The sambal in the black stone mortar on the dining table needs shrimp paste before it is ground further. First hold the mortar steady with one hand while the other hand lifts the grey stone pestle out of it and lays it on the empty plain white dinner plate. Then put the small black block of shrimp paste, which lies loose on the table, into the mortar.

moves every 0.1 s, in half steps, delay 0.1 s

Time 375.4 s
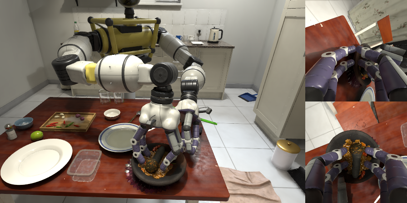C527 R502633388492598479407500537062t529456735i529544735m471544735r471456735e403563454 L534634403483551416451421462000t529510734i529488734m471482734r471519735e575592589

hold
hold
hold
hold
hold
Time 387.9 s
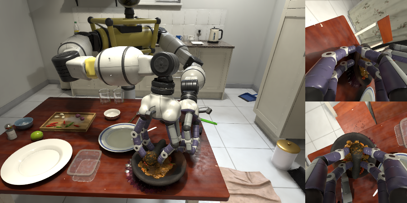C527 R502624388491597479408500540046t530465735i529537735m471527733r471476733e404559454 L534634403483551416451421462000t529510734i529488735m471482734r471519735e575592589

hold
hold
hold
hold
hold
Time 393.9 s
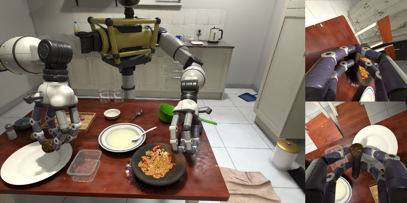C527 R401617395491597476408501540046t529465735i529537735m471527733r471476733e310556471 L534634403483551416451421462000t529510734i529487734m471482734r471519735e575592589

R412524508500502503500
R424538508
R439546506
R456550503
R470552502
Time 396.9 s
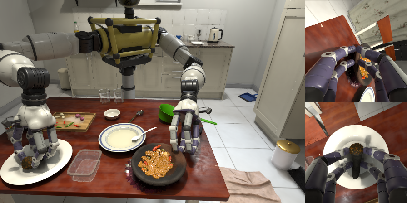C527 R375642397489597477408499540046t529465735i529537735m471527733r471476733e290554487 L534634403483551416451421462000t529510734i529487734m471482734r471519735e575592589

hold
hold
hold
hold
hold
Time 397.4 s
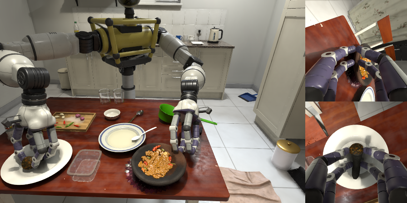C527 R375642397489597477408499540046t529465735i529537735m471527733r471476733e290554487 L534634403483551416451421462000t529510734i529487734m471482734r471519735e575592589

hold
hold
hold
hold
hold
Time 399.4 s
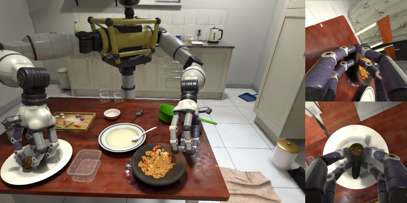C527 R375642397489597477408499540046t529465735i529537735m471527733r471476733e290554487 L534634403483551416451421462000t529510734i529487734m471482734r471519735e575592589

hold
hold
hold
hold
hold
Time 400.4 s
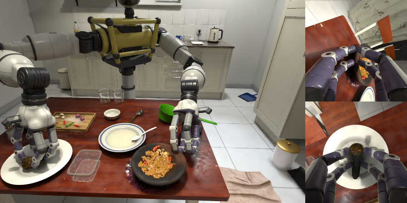C527 R375642397489597477408499540046t529465735i529537735m471527733r471476733e290554487 L534634403483551416451421462000t529510734i529487734m471482734r471519735e575592589

hold
hold
R499504499t500518494i500476492m500481493r500517493
Rt500504499i500494499m500495499r500504499
Rt500498500i500501500m500501500r500499500
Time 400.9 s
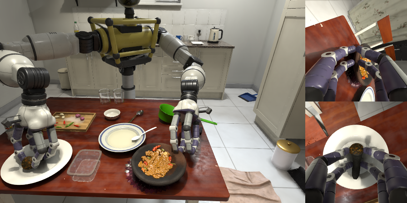C527 R375642397489597477408500540047t529465735i529537735m471527733r471476733e290554487 L534634403483551416451421462000t529510734i529487734m471482734r471519735e575592589

Rt500497500i500503500m500503500r500497500
Rt500494499i500506499m500509500r500491500
Rt500488499i500513499m500518500r500479501
R500500500t500490499i500509500m500515501r500480501
Rt500497500i500501500m500508501r500489501
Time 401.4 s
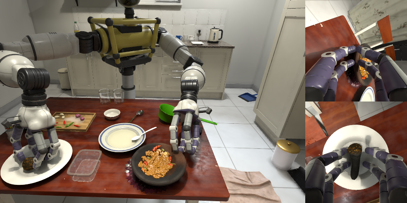C527 R375642397489597477408499540068t529454735i529547734m471541734r471460734e290554487 L534634403483551416451421462000t529510734i529487734m471482734r471519735e575592589

hold
Rt500503500
Rt500503500
hold
hold
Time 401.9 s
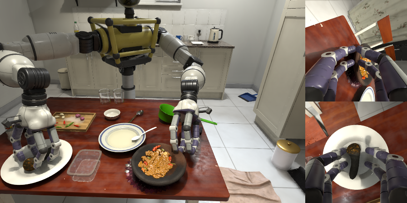C527 R375642397489597476408500540067t529454735i529546734m471546735r471454734e289554487 L534634403483551416451421462000t529510734i529487734m471482734r471519735e575592589

hold
hold
Rt500502499
hold
hold
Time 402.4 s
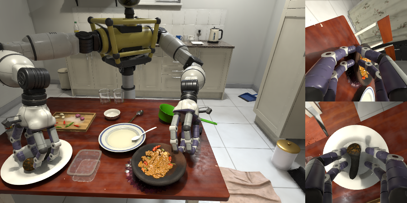C527 R375642397489597476408500540066t529455734i529546734m471546735r471454734e289554487 L534634403483551416451421462000t529510734i529487734m471482734r471519735e575592589

Rt500501500
hold
hold
hold
hold
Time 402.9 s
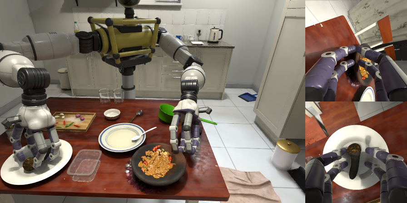C527 R375642397489597476408500540066t530455734i529546734m471546735r471454734e289554487 L534634403483551416451421462000t529510734i529487734m471482734r471519735e575592589

Rt500501500
hold
Rt500501500
Rt500501500
Rt500501500
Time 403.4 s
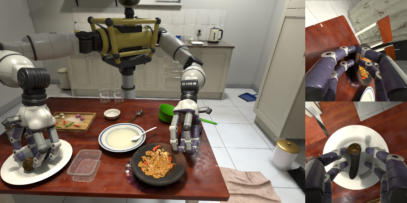C527 R375642397489597476408500540066t530455735i529546734m471546735r471454734e289554487 L534634403483551416451421462000t529510734i529487734m471482734r471519735e575592589

Rt499500500
Rt499500500
Rt501500500
Rt501500500
hold
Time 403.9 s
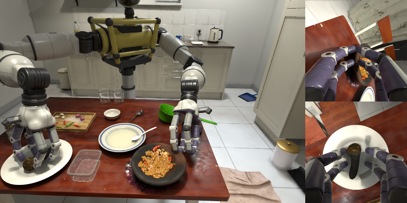C527 R375642397489597476408500540066t530454735i529546734m471546735r471454734e289554487 L534634403483551416451421462000t529510734i529487734m471482734r471519735e575592589

hold
hold
hold
hold
hold
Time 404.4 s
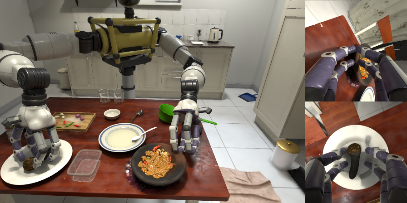C527 R375642397489597477408499540067t530454735i529546734m471546735r471454734e289554487 L534634403483551416451421462000t529510734i529487734m471482734r471519735e575592589

Rt499501500
hold
hold
hold
hold
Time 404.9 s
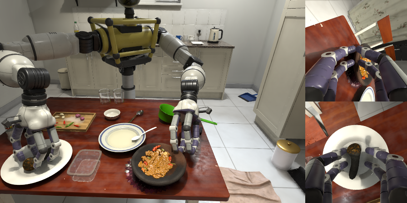C527 R375642397489597477408499540066t529454735i529546734m471546735r471454734e289554487 L534634403483551416451421462000t529510734i529487734m471482734r471519735e575592589

hold
hold
Rt501500500
hold
hold
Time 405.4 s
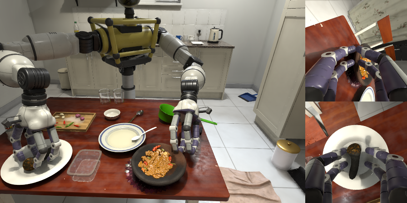C527 R375642397489597477408499540066t529454735i529546734m471546735r471454734e289554487 L534634403483551416451421462000t529510734i529487734m471482734r471519735e575592589

hold
hold
hold
hold
hold
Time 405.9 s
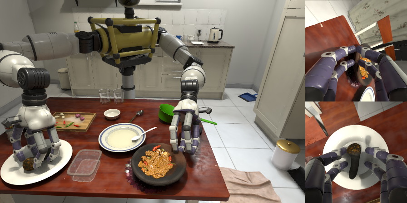C527 R375642397489597477408499540066t530454735i529546734m471546735r471454734e289554487 L534634403483551416451421462000t529510734i529487734m471482734r471519735e575592589

hold
Rt499500499
hold
hold
Rt500501500
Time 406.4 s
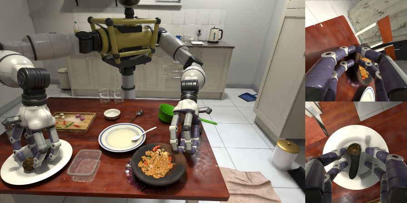C527 R375642397489597477408499540067t529454734i529546734m471546735r471454734e289554487 L534634403483551416451421462000t529510734i529487734m471482734r471519735e575592589

hold
hold
hold
Rt500501501
hold
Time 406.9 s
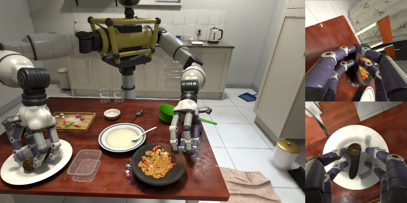C527 R375642397489597477408499540066t529454734i529546734m471546735r471454734e289554487 L534634403483551416451421462000t529510734i529487734m471482734r471519735e575592589

Rt501501500
hold
hold
hold
hold
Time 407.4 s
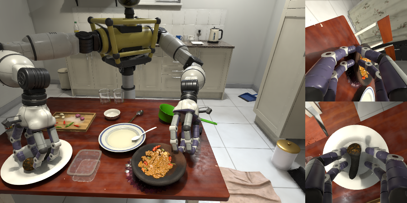C527 R375642397489597476408499540066t530455735i529546734m471546735r471454734e289554487 L534634403483551416451421462000t529510734i529487734m471482734r471519735e575592589

hold
Rt499500500
hold
hold
hold
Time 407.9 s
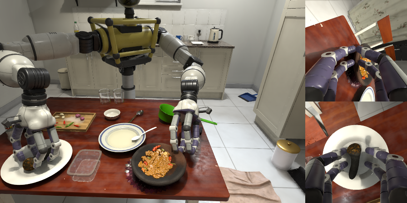C527 R375642397489597477408499540066t529454735i529546734m471546735r471454734e289554487 L534634403483551416451421462000t529510734i529487734m471482734r471519735e575592589

hold
hold
hold
hold
Rt501500500
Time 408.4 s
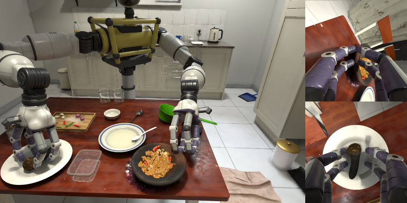C527 R375642397489597477408499540066t529454735i529546734m471546735r471454734e289554487 L534634403483551416451421462000t529510734i529487734m471482734r471519735e575592589

hold
hold
hold
hold
hold
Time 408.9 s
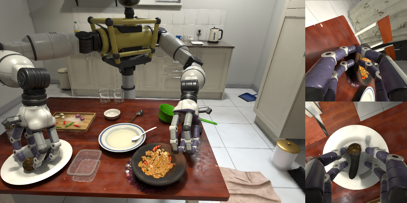C527 R375642397489597477408499540066t530454735i529546734m471546735r471454734e289554487 L534634403483551416451421462000t529510734i529487734m471482734r471519735e575592589

Rt499500500
hold
hold
hold
hold
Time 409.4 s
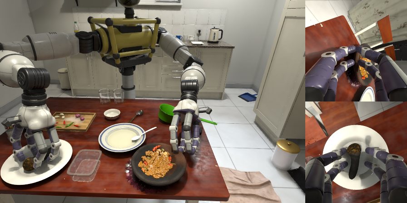C527 R375642397489597477408499540067t529454735i529546734m471546735r471454734e289554487 L534634403483551416451421462000t529510734i529487734m471482734r471519735e575592589

hold
hold
hold
hold
hold
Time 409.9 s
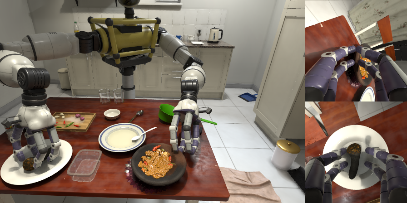C527 R375642397489597477408499540067t529454735i529546734m471546735r471454734e289554487 L534634403483551416451421462000t529510734i529487734m471482734r471519735e575592589

Rt501500500
hold
hold
hold
hold
